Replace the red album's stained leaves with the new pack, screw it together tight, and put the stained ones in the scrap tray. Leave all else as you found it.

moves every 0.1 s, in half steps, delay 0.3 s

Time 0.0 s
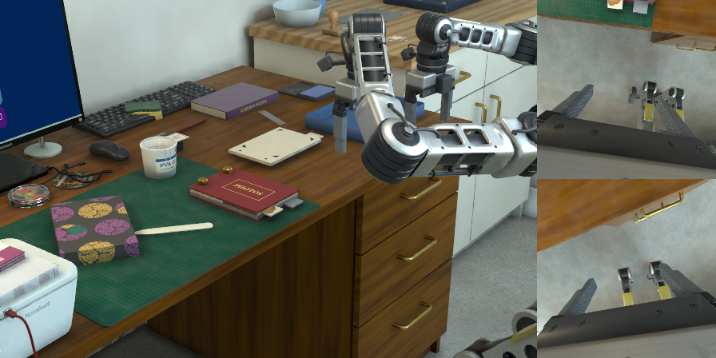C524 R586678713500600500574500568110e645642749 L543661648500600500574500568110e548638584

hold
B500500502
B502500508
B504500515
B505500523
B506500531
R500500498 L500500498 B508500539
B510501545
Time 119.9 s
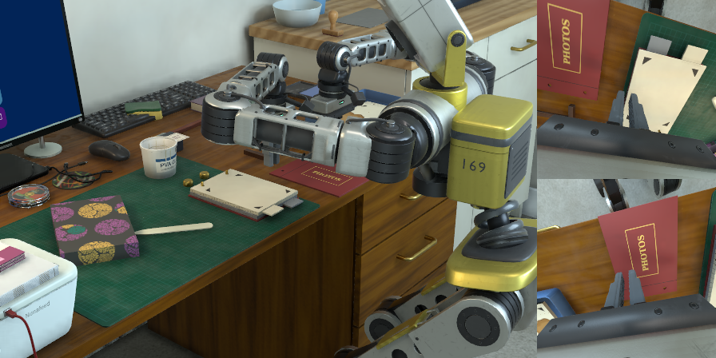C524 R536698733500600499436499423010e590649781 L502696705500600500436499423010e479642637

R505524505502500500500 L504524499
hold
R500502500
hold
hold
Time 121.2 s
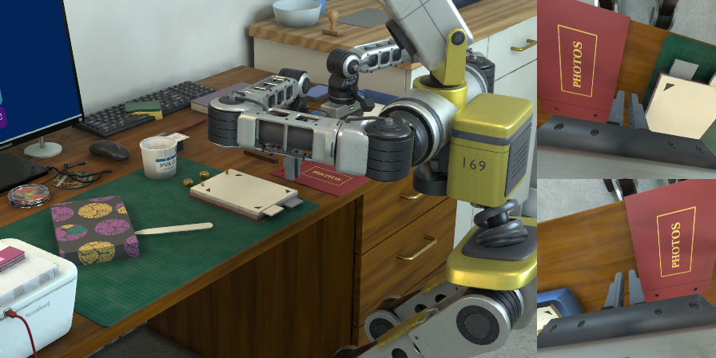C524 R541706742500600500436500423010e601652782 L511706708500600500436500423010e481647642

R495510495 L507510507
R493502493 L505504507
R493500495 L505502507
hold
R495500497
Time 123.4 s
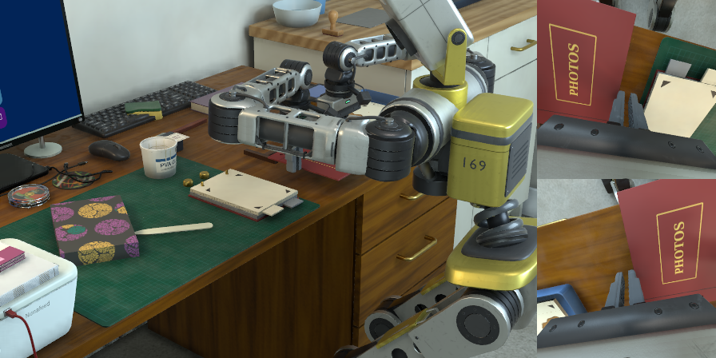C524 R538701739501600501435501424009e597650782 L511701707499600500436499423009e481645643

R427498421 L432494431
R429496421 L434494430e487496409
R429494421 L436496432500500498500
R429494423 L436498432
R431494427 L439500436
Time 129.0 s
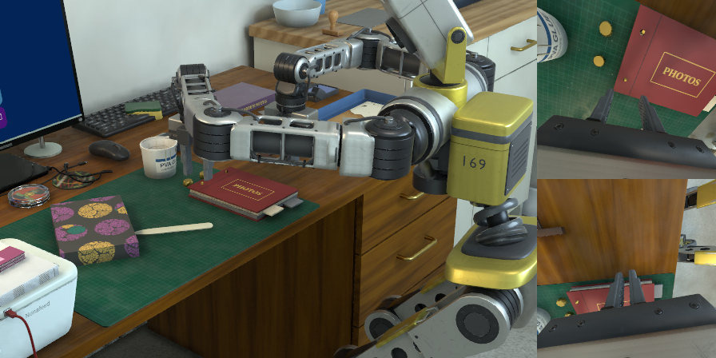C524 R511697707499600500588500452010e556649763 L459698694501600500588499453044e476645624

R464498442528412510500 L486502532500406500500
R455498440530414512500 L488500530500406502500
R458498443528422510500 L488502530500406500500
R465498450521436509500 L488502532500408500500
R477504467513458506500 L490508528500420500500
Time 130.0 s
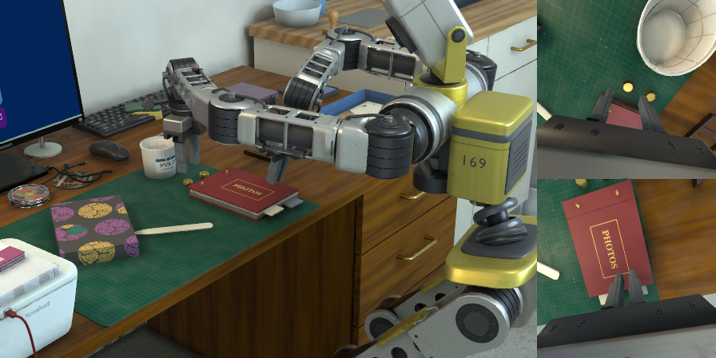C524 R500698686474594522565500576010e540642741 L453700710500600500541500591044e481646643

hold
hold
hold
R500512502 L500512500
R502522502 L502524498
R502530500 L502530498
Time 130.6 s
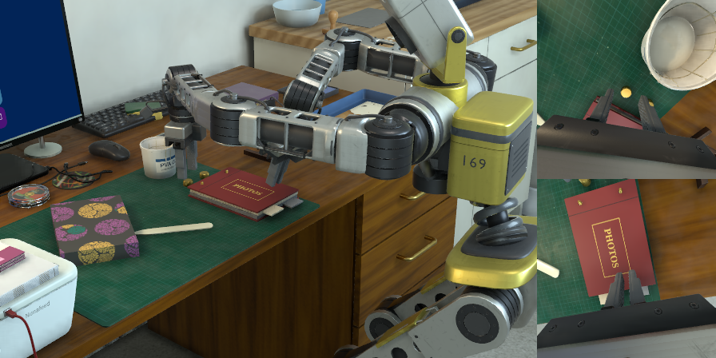C524 R500698686474594522564500577010e540642741 L452704710500600500534500594044e482648645

R502530498 L502526498
R500520498 L502516500
hold
hold
L498500500500500500460
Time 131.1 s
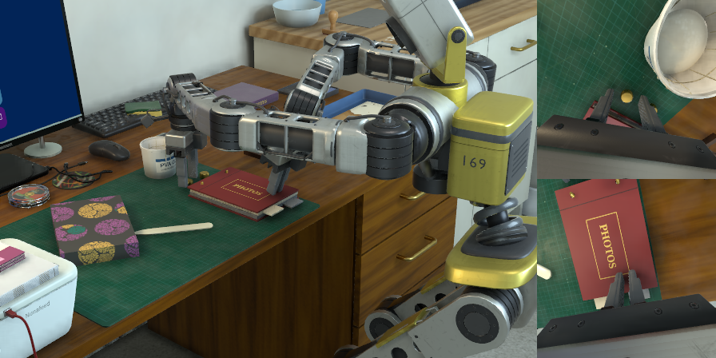C524 R501704686474594522564500577010e540645741 L453709710500600500534500594044e482651644

L498500500500500500460
L500500500500500500470
hold
hold
L498500500
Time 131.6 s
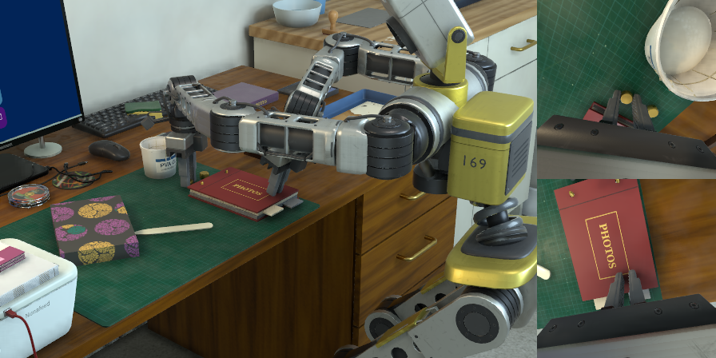C524 R501704686473594522564500577010e540645741 L453710710500600500534500594021e482651644

hold
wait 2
L500484500
L498468500500498500500
L498458498500492500500
L501460496500480500500
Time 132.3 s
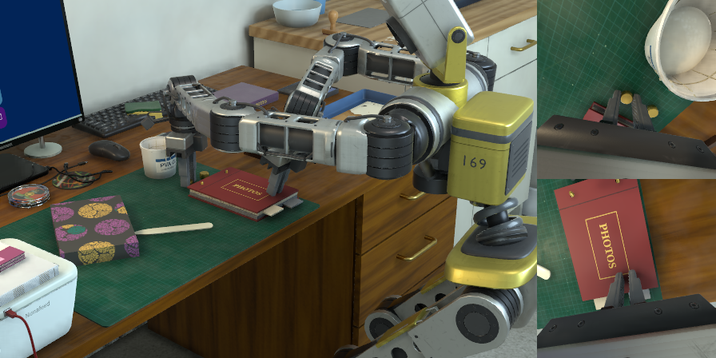C524 R500704686473594522564500577010e540645741 L453709710500600500534500594021e482651644

L506474487500456500500e492480483
L509490479500432500500
L511500474500416498500
L513500474500410498500
L514502472500408500500e489494461
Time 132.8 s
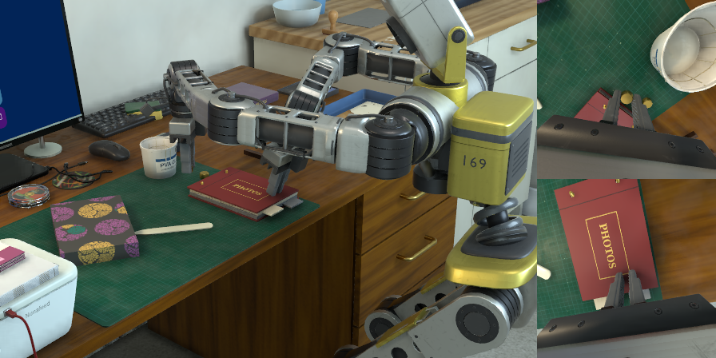C524 R500704686473594522564500577010e540645741 L454701708500600500510500599021e481646642

L514502472500408500500
L514500472500408500500
L514498472500408498500
L514500472500408498500e493492465
L513502474500414500500
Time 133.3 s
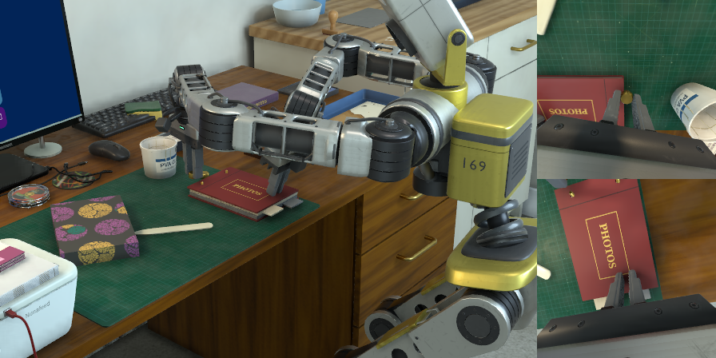C524 R500704686473594522564500577010e540645741 L457701701500600500433500574021e477645632

L509502481500434500500
L506504487500456500500
L503502494500478498500
L502500498500492500500
hold
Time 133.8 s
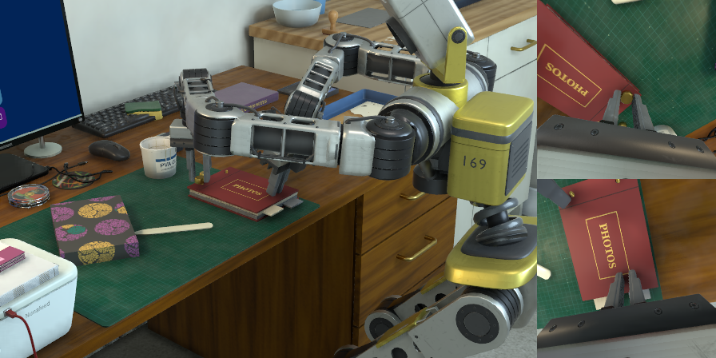C524 R500704686473594522564500577010e540645741 L461701694500600500401500511021e476644624

hold
hold
L500500512
L499502522
L501504524498498500500
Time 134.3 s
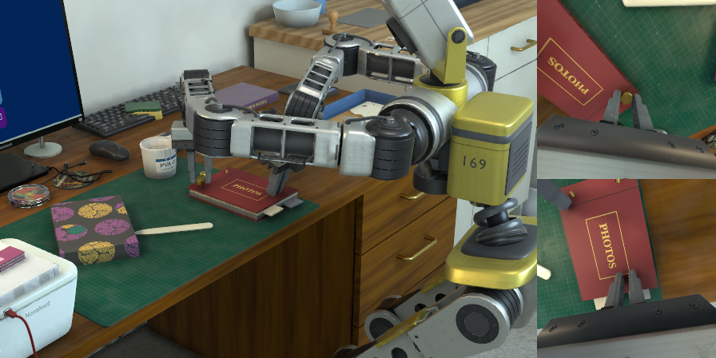C524 R500704686473594522564500577010e540645741 L461701694500600500400500505021e476644623

L499506520
L498510512
L499512504502500500500
hold
hold
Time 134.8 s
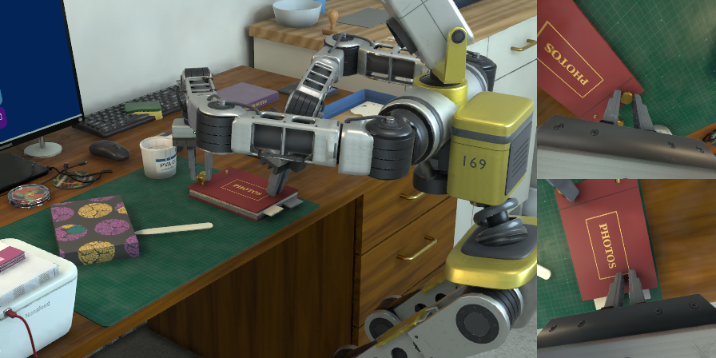C524 R500704686473594522564500577010e540645741 L461702699500600500400500504021e476645628

hold
L498502500500528500500
L498502500500558500500
L498502500500586500500e500498500
L498502500500604500500
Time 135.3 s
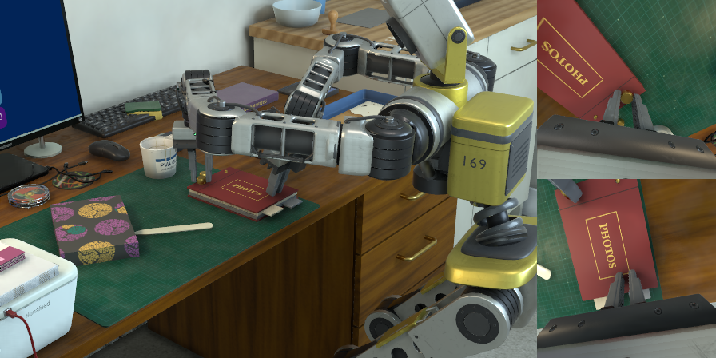C524 R500704686473594522564500577010e540645741 L461703699500600500400500506021e476645628

L498502500500612500500
L498502500500612500500
L498502500500614500500e500498502
L498504500500614500500
L498504500500614500500
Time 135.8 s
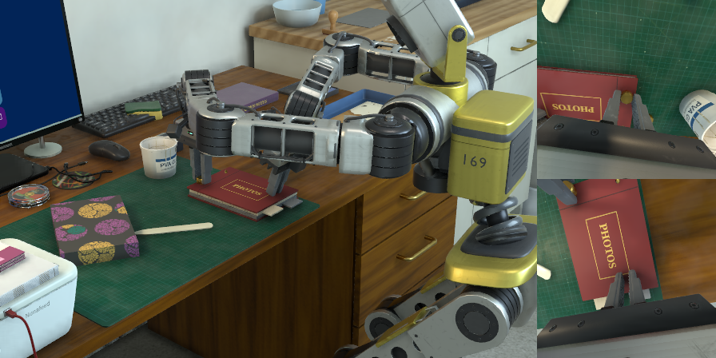C524 R500704686473594522564500577010e540644741 L461703699500600500440500580021e476646628

L498504502500614500500
L498504502500614502500e500500502
L498504502500614502500
L498504502500614500500
L498504502500614500500e500502502
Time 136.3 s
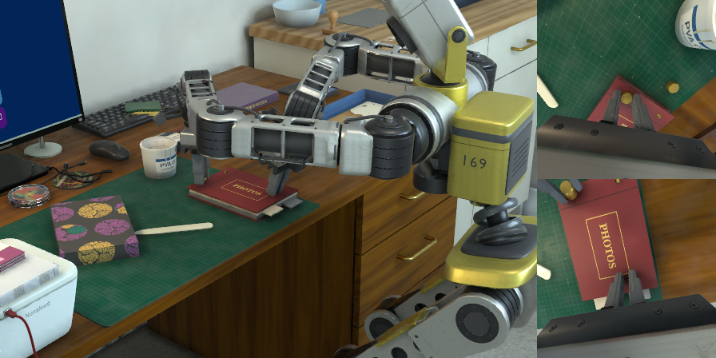C524 R500704686473594522564500577010e540645741 L461703699500600500539500592021e476647628

L499504504500614500500
L501504504500614500500
L501504504502614500500e500500500
L501504504502616500500
L501504504502616500500
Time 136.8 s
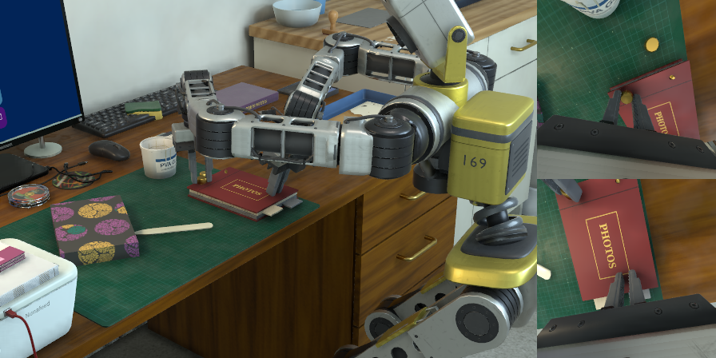C524 R500704686473594522564500577010e540645741 L461703698500600499599500513021e476647628

L501504504500614500500
Re500504498 L503504504500614500500e500500502
L503504504502614500500
L503504504502614500500
L503504504500614500500e500500502
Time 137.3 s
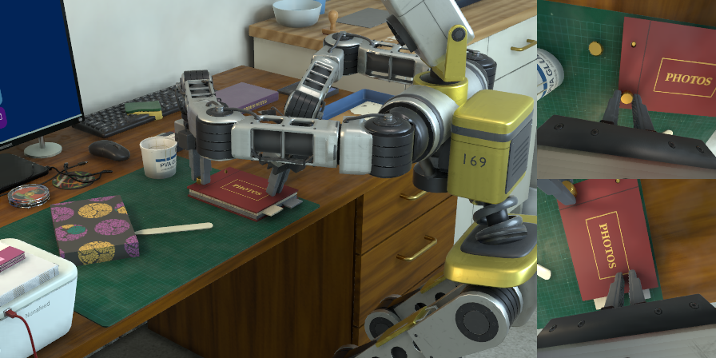C524 R500704686473594522564500577010e540644741 L461703699500600499561500421021e476648628

L502504502500616500500
L504504501500616498500
L502504502500614498500
Re500506500 L502504500500610498500e500500500
L502504500500596500500
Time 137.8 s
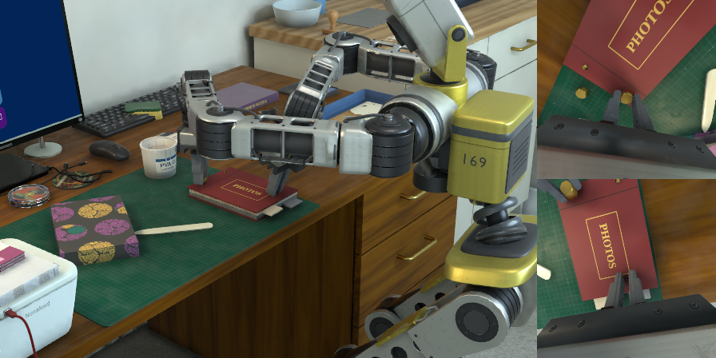C524 R500704686473594522564500577010e540644741 L461703699499600500462500408021e476648628

L502504500500574500500
L502504498500542498500
L502502498500516498500
hold
hold
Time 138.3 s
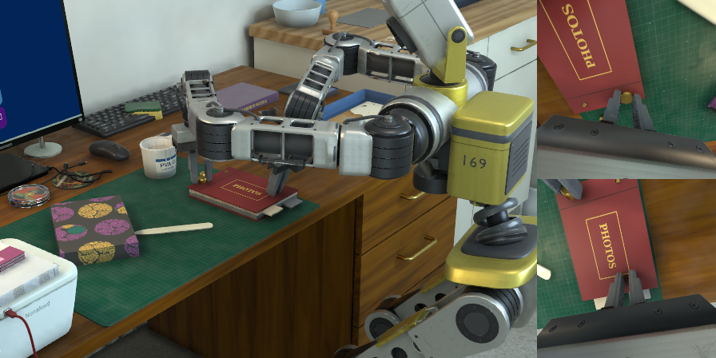C524 R500704686473594522564500577010e540644741 L461703699500600500406500466021e476648628

L502504498500500500514
L500504498500500500510
L500502500
hold
L502500502500496498500
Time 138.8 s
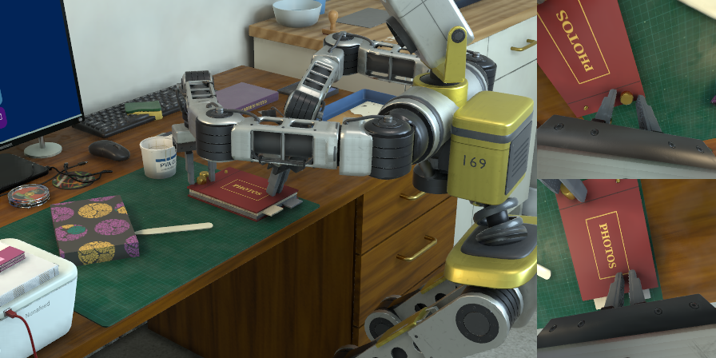C524 R500704686473594522564500577010e540644741 L461703699499600500405500469033e476648628

L500500500500472498500
L500500500500444500500
L500500500498416500500e502492500
L500500500500398500500
L498500500500390500500
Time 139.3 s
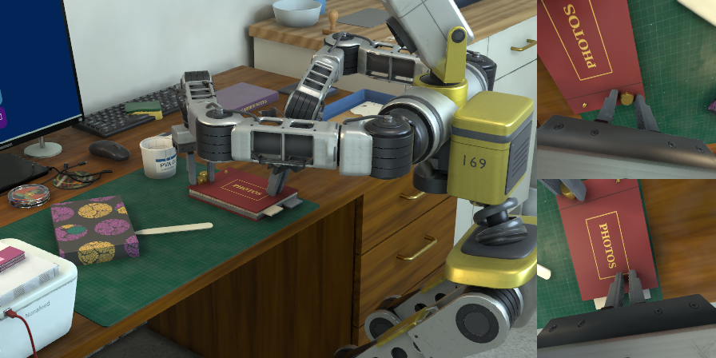C524 R500704686473594522564500577010e540644741 L461703699500600500410500456031e476649628

L500502500500388500500
L500502500500388500500e500496500
L500500500500388500500
L498498500500386500500
L500502500500386498500e500498502
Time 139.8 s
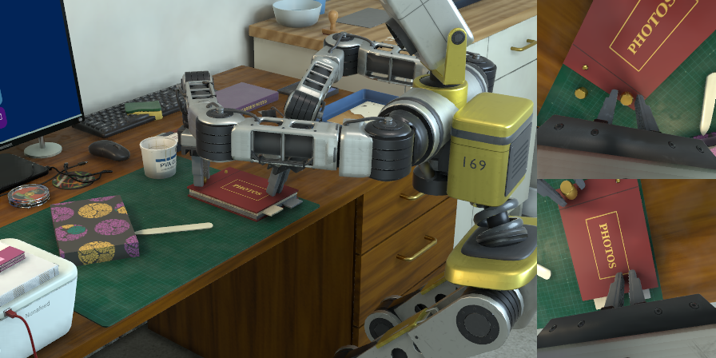C524 R500704686473594522564500577010e540645741 L461703699500600500485500401031e476648628

L500500500500388500500
L498500500500388500500
L498500500500388500500
L500502500500388498500e500496502
L500500502500388498500
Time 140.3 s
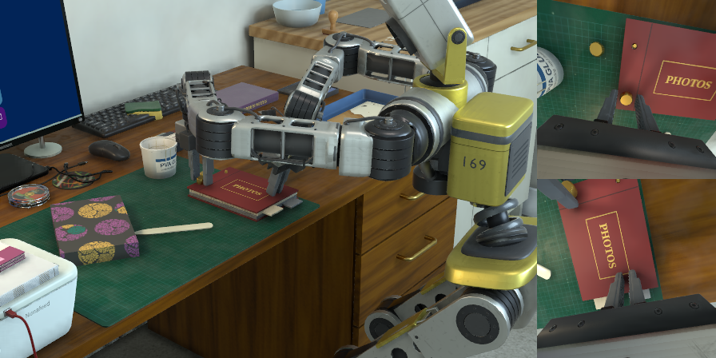C524 R500704686473594522564500577010e540645741 L461703699500600500578500437031e476647628

L500500502500386500500
L500500500500386500500
L500500498500388500500e500494498
L500500498500388500500
L500500500500388500500
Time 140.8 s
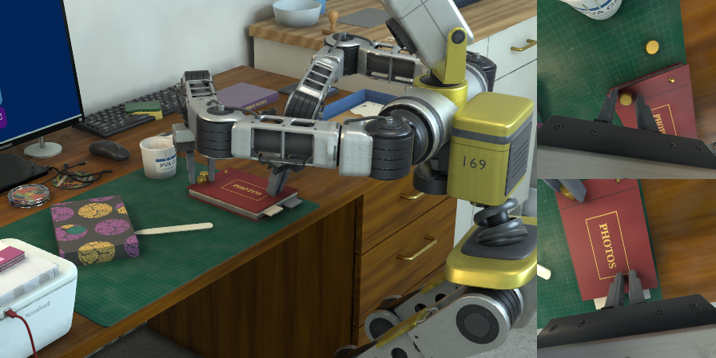C524 R500704686473594522564500577010e540645741 L461703699500600500593500536031e476647628

L500500500500388500500e500496500
L500500500500388500500
L500500502500388500500
L498502502500388498500e501498504
L498500500500386500500
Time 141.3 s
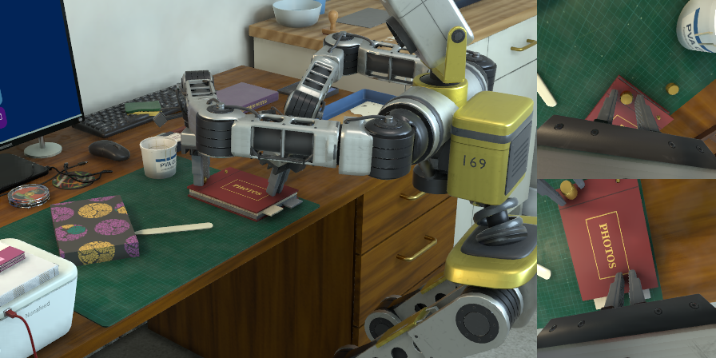C524 R500704686473594522564500577010e540644741 L461703699500600500516500599031e476646628

L500502500500386500500
L500502500500388500500e502498498
L498500500500390500500
L500498500500406500500
L500500500500428500500
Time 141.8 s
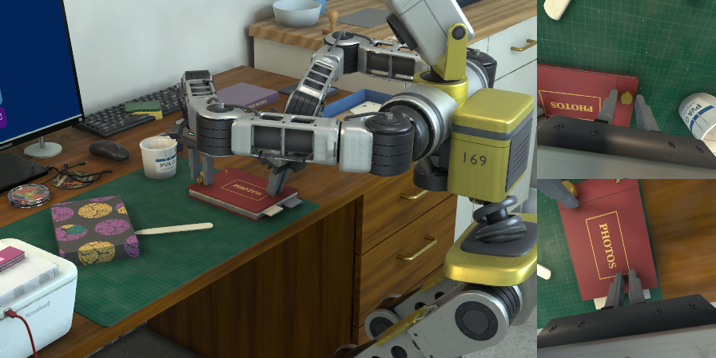C524 R500704686473594522564500577010e540644741 L461703699500600500423500563031e476646629

L500502498500460500500
L498502500500486500500
hold
L500500500500500500469
hold
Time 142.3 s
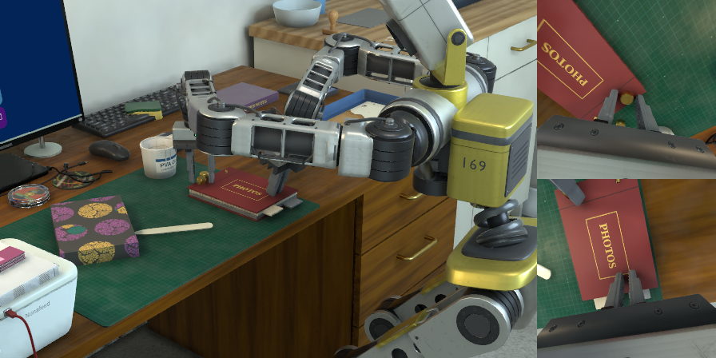C524 R500704686473594522564500577010e540645741 L461703699500600500400500504031e476646628

hold
L500500500
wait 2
L500500500500528500500
L500500500500560500500
L500500500500586500500
L500500500500602500500
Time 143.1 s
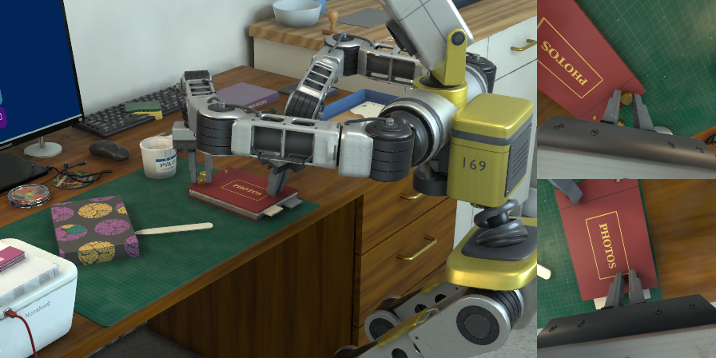C524 R500704685473594522564500577010e540645741 L461703699500600500400500503021e476646628

L500500500500610500500e500498500
L498500500500612500500
L498500500500612500500
L498500500500612500500e500500500
L498500500500612500500
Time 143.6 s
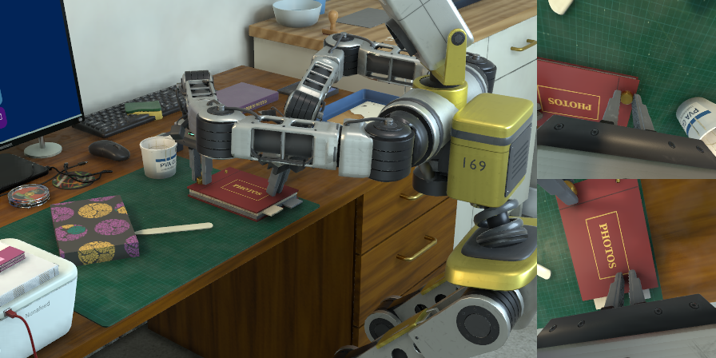C524 R500704685473594522564500577010e540645741 L461703699500600500432500574021e476647628

L498500500500614500500
L498500500500614500500
L498500502500612500500e500498502
L498500502500612500500
L498500502500612500500
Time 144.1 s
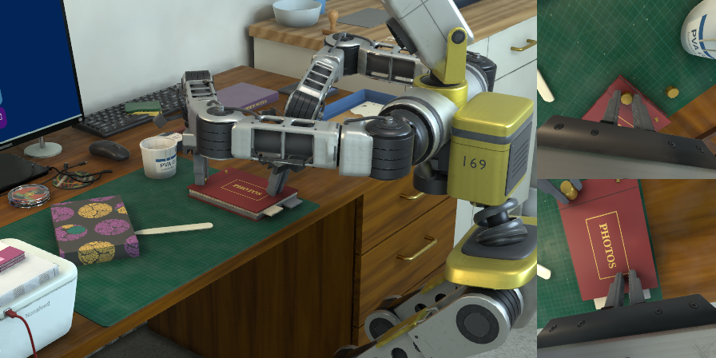C524 R500704685473594522564500577010e540645741 L461703699500600500530500596021e476648628

L498500500500612500500
L498500500502614500500e500498500
L498500500500614500500
L500500500500612500500
L500500500500612500500
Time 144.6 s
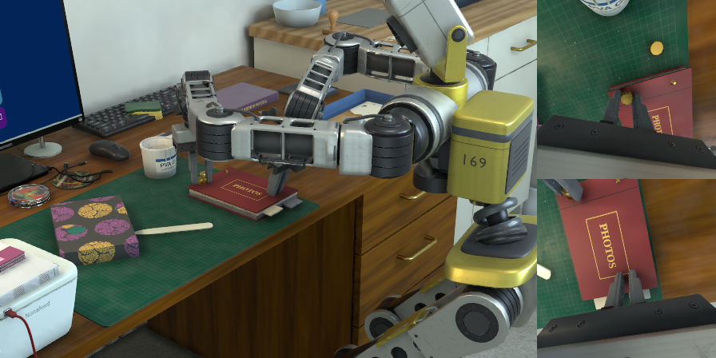C524 R500704686473594522564500577010e540644741 L461703699500600500597500523021e476648628

L500500500500612500500e500496500
L500500500500612500500
L500500500500614500500
L500500502500614500500
L500500502500612500500e501498504
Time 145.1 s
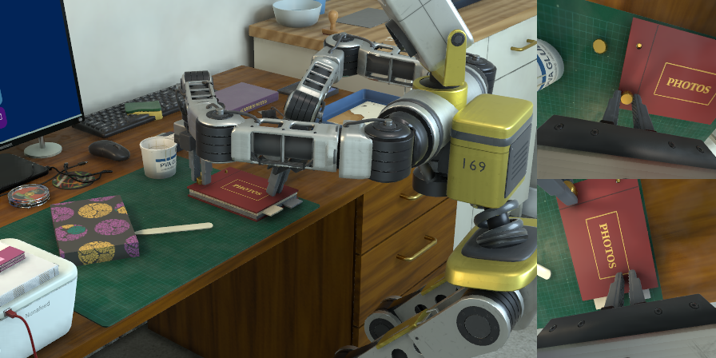C524 R500704686473594522564500577010e540645741 L461703699500600500569500427021e476648628

L500500500500612500500
L500500500500614500500
L500502500500614500500e500500500
L500502500500610500500
L500502500500594500500
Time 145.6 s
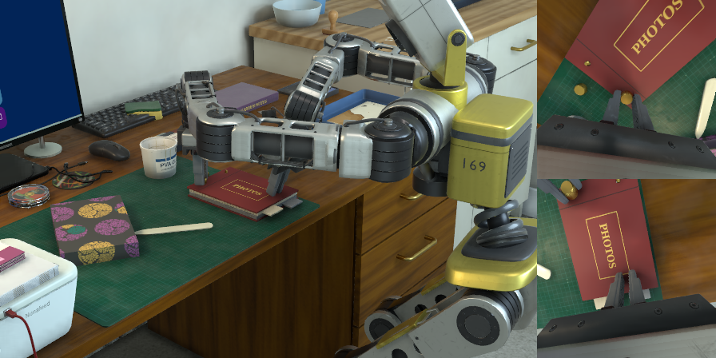C524 R500704685473594522564500577010e540645741 L461703699500600500471500404021e476649628

L500502500500572500515
L500502500500540500510
L500502500500514500500
hold
hold
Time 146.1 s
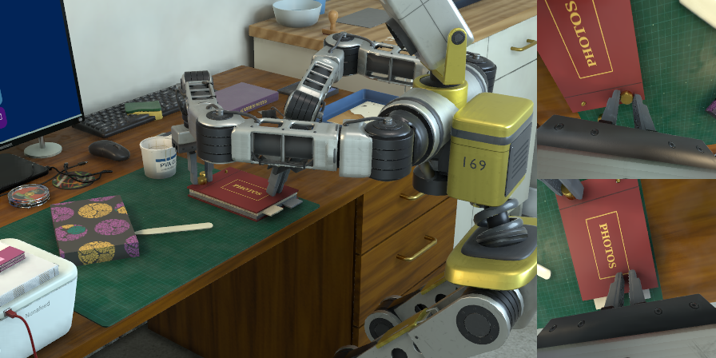C524 R500704685473594522564500577010e540645741 L461703699500600500407500463036e476649628

hold
L500500500500472500500
L500500500500442500500e500494502
L500500500500414500500
L498498500500398500500
L498500500500390500500e500496502
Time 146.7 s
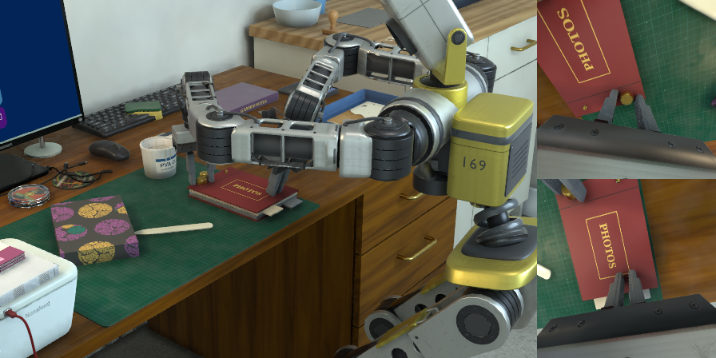C524 R500704685473594522564500577010e540645741 L461704699500600500408500462031e476650628

L500500500500388500500
L500500500500386500500
L500500500500386500500
L500502500500388500500e500496500
L500500500500388500500
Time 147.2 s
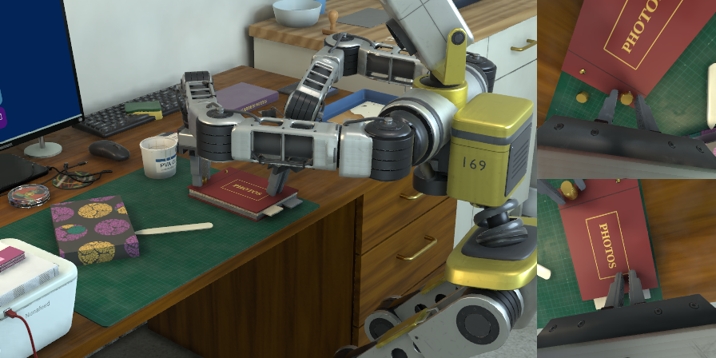C524 R500704685473594522564500577010e540645741 L461703699500600500474500403031e476649628

L498500500500388500500
Re500504498 L500500500500388500500e500496500
L500500500500388498500
L500498500500386500500
L500502500500386500500
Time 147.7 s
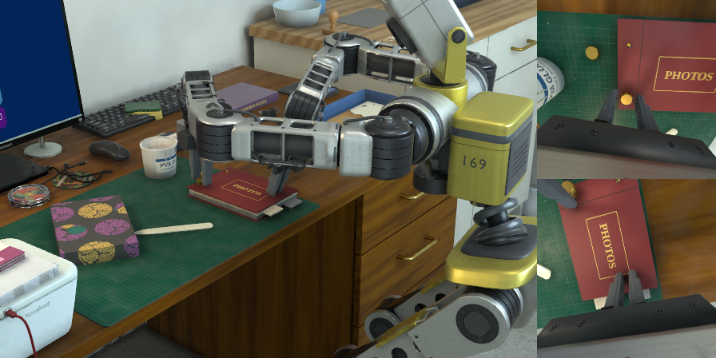C524 R500704685473594522564500577010e540644741 L461703699500600500571500429031e476649628

L500502500500388500500e500498500
L500500500500388500500
L500498500500388500500e500492502
L500502500500388500500
L498500500500388500500
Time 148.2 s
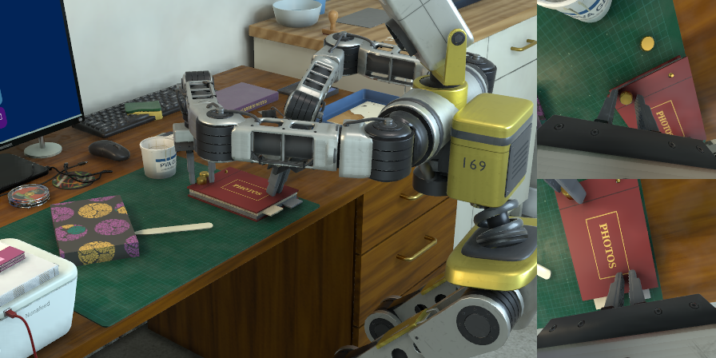C524 R500704685473594522564500577010e540644741 L461703699500600500597500526031e476648628

L500500500500388500500e500496502
L500500500502386500500
L498500500502386500500
L498500500500388500500e500496502
L498502500500388500500
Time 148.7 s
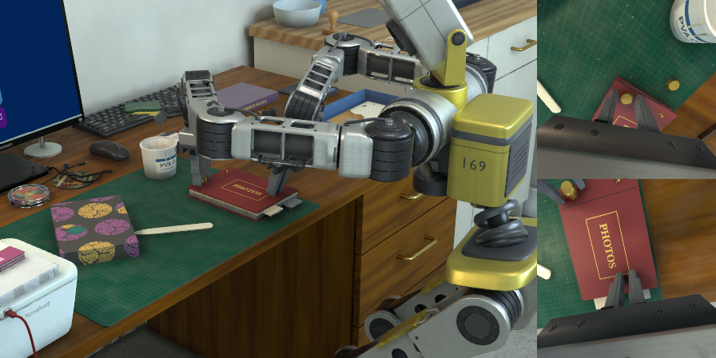C524 R500704685473594522564500577010e540645741 L461703699500600500527500596031e476647628

L500500500500388500500
L500502500500388498500e500496502
L500500502500390500500
L500500500500406500500
L500502500500428500500
